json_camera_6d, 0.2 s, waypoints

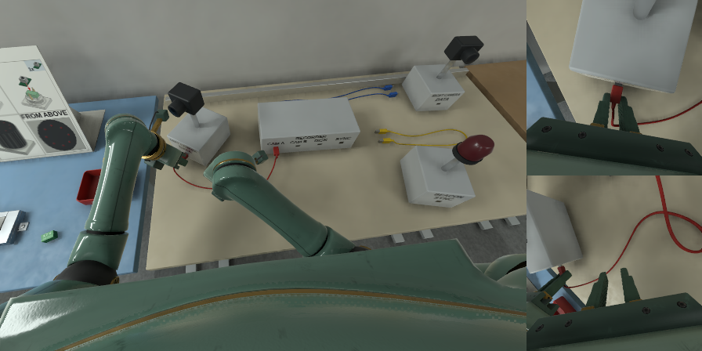R -101 25 584, -24 11 96, 77 62 12, 24. L -251 -45 653, 15 19 97, 88 42 -21, 16. Base. Camera 595, 0 -48 -88
{"right": {"position": [-0.101, 0.025, 0.584], "rotation": [0.586, -0.775, 0.238, 0.772, 0.623, 0.125], "gripper": 0.024}, "left": {"position": [-0.251, -0.045, 0.653], "rotation": [0.445, -0.890, 0.104, 0.883, 0.417, -0.214], "gripper": 0.016}, "base": [0.000, 0.000, 0.000]}

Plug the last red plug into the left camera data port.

{"right": {"position": [-0.100, 0.025, 0.584], "rotation": [0.586, -0.774, 0.239, 0.772, 0.623, 0.125], "gripper": 0.024}, "left": {"position": [-0.247, -0.050, 0.656], "rotation": [0.443, -0.891, 0.096, 0.884, 0.416, -0.214], "gripper": 0.000}, "base": [0.000, 0.000, 0.000]}
